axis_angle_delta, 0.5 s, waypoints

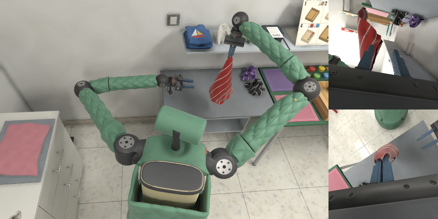R 666 -252 1195, -41 5 -91, 13 99 0, 2. L 654 -59 945, 21 -95 -21, 98 22 -1, 40. Base. Camera -488 7 2120, 61 6 -79, 14 -99 3

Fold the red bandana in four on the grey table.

right position: 0.0 0.2 0.2; rotation: -0.18 -0.96 -0.21 21.4; gripper: 0.0
left position: -0.1 0.0 0.0
base: 0.0 0.0 0.0
